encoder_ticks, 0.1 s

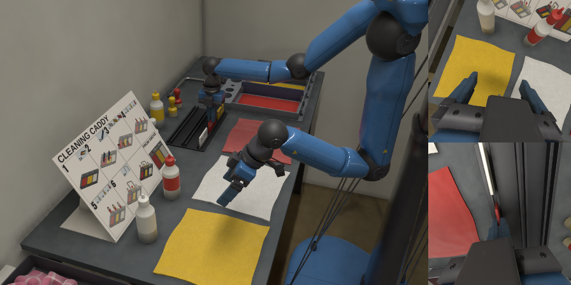R joints -7 36 56 0 -92 -83, 636 -145 880, 0 0 -100, 100 0 0, 4. L joints 30 -11 132 11 -92 -18, 417 360 979, 50 7 -86, 14 -99 0, 94. Torso joints 740. Base. Camera 170 1178 1708, 27 -78 -56, -95 -33 0
1966,2453,2688,2050,1004,1105,4,2385,1924,3547,2168,998,1841,94,740,0,0,2048

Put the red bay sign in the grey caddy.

1969,2438,2761,2050,948,1103,0,2385,1923,3548,2169,998,1841,94,740,0,0,2048
